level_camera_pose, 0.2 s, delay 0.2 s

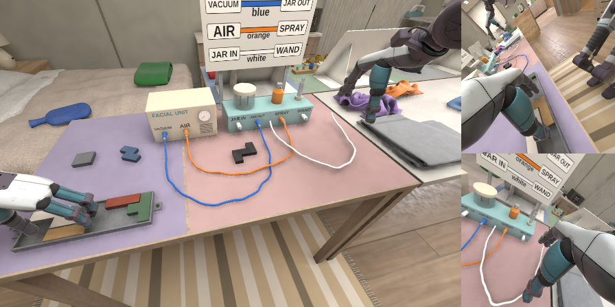R 356 250 476, 0 100 2, -3 -2 100, 119, tips 21 -14 152, 30 128 154, 5 130 155. L -379 387 188, 1 100 1, -98 2 -22, 93, tips 21 -1 153, 30 -114 155, 5 -114 155. Camera 1234, 0 69 73, 100 0 0
R589562369500600502497498600119t500500500i500500500m500500500 L405597297501600501402502478093t500500500i500500500m500500500

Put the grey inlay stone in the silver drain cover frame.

R589563369i500502500m500499500 L405596297501600501402502478093
